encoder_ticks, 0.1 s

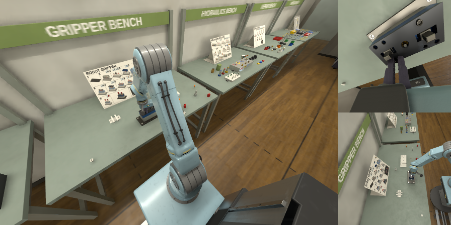R joints 9 31 1 111 -12 45 -1, 529 -68 96, 0 0 -100, -32 -95 0, 7. Torso joints 457. Base. Camera 3 135 665, 54 -42 -73, -62 -78 0
2149,2399,2056,3306,1914,2555,2033,7,457,0,0,2048

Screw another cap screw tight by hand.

2113,2400,2008,3303,1954,2562,2174,22,457,0,0,2048
